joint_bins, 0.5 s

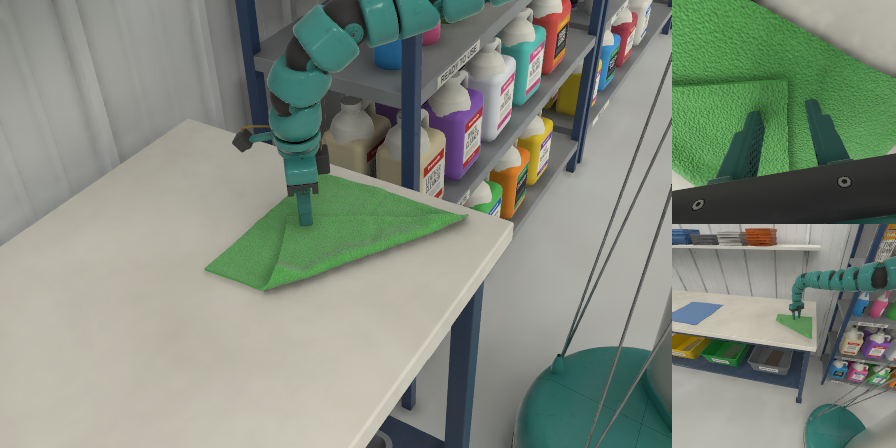R joints -44 22 20 2 12 -27 11, 714 -54 29, -1 -6 -100, -11 -99 6, 38. Torso joints 884. Camera 831 920 769, -13 -77 -62, -98 21 -5

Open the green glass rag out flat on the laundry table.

139 130 118 126 120 130 134 27 128
